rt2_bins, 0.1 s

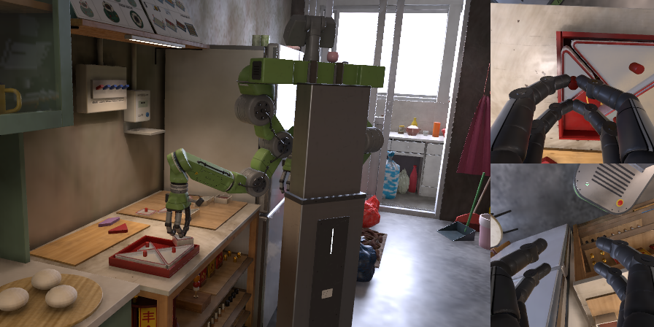R 326 -146 110, 0 0 -100, -46 89 0, 60, tips 18 -38 147, 18 37 147, -18 37 147, -18 -38 147. L 67 480 71, 1 1 -100, -71 70 0, 4, tips 18 11 145, 18 -9 145, -18 -3 146, -18 6 146. Base. Camera -1296 929 616, 87 -45 -20, -45 -89 5

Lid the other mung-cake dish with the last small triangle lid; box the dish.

0 128 128 128 128 128 128 133 128 128 128 128 128 128 128 128 128 128 128 128 128 128 124 128 128 128 255 128 128 128 128 128 128 128 128 128 128 128 128 128 128 128
